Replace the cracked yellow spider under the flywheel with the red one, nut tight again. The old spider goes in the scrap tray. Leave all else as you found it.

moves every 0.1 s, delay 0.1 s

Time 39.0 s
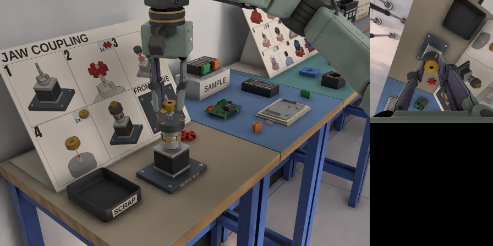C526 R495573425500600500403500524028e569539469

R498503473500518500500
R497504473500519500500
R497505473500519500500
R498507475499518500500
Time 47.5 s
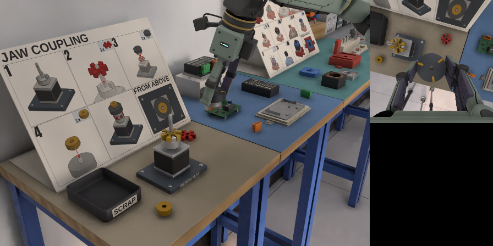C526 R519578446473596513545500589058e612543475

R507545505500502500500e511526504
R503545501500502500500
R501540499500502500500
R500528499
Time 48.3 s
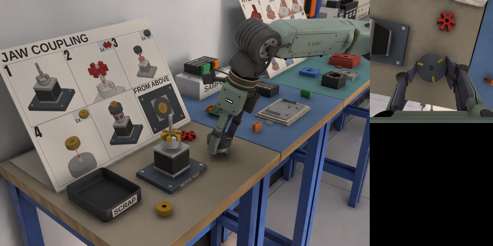C526 R522607448474596514548500588058e620558477

hold
hold
hold
R500500500500500500514
hold
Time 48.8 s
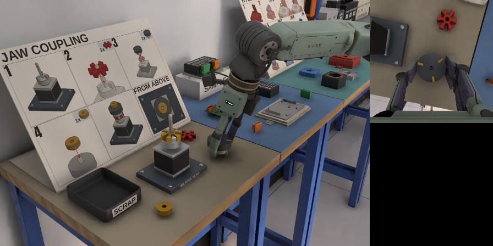C526 R523607448474596514548500588058e620559477

hold
hold
hold
hold
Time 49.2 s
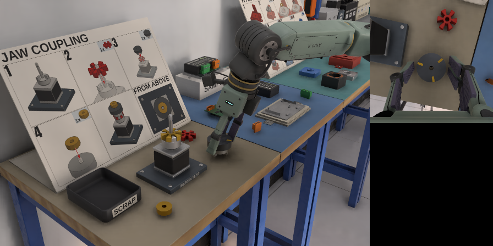C526 R523607448474596514548500588072e620559477

R500496500
R500488500
R500477500500501500490
R500467500
R499460500500502500500
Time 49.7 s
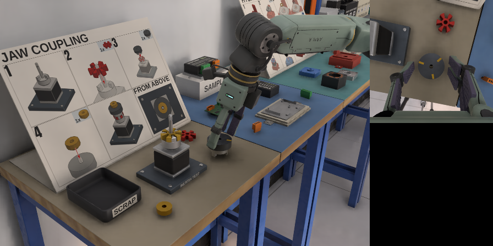C526 R523602448474596514549500587072e620556477

R499455500500503499500
R495455496500504499500
R487458490500505500500
R477467483500506500500e468472497
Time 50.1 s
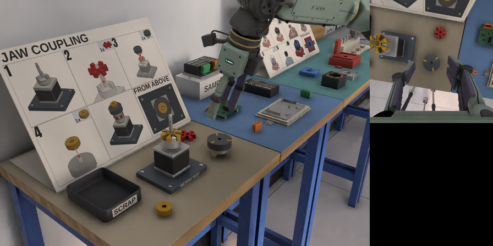C526 R522583448475596515552500585064e617545475

R469480477500506500500
R463489473500506500500e451477494
R462495470500505500500e443491496
R465503473500505500500e448498496
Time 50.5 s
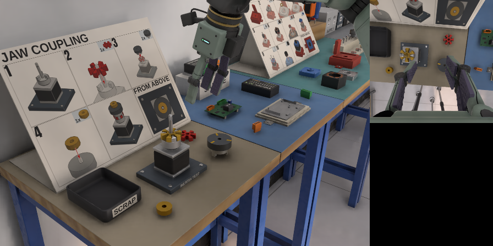C526 R509572438477596517560500580062e600533473

R471514479500504501500e461500495
R481518485500503501500
R491518493
R498514498
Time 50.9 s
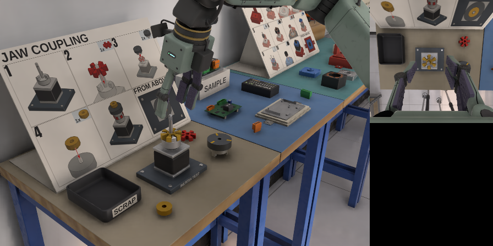C526 R497577428478596519565500576062e581533471

hold
hold
R500500500
hold
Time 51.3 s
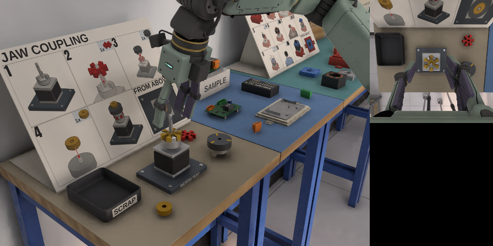C526 R496580428478596519565500576062e581534471

R500503500
R500509500
R500514500500499500500
R500516500
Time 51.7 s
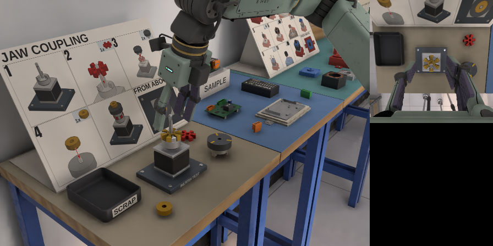C526 R496583428478596519565500576062e581535471

R500515500
R500511500
R500507500
R500503500
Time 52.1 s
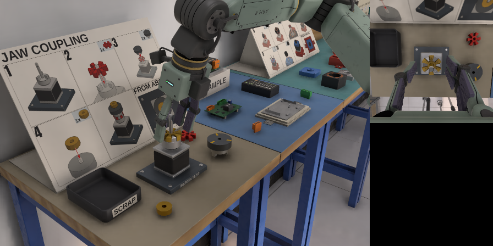C526 R496589428478596519564500576062e581537472

hold
hold
R500500500500500500468
hold
hold
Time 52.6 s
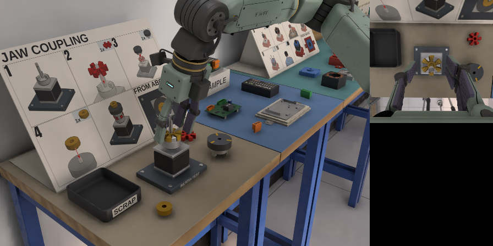C526 R496589428478596519564500576061e581537472

hold
hold
hold
hold
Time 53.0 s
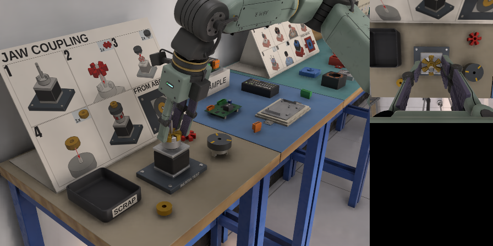C526 R496589428478596519564500576041e581537472

hold
R500497500
R500492500
R500487500
